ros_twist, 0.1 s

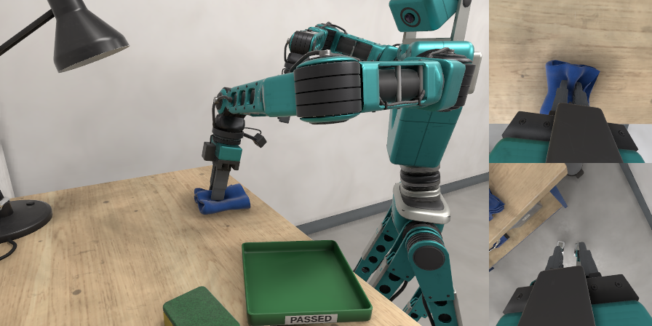R 392 -20 153, 19 9 -98, 31 -95 -2, 34. L 480 291 32, 17 12 -98, 59 -80 0, 15. Camera 201 940 354, 29 -90 -33, -95 -31 0

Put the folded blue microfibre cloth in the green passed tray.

right_twist: {linear: {x: 0.000, y: 0.000, z: 0.000}, angular: {x: 0.00, y: 0.00, z: 0.00}}
right_gripper: {position: 0.034}
left_twist: {linear: {x: -0.067, y: 0.064, z: 0.150}, angular: {x: 0.00, y: -0.01, z: -0.08}}
left_gripper: {position: 0.008}
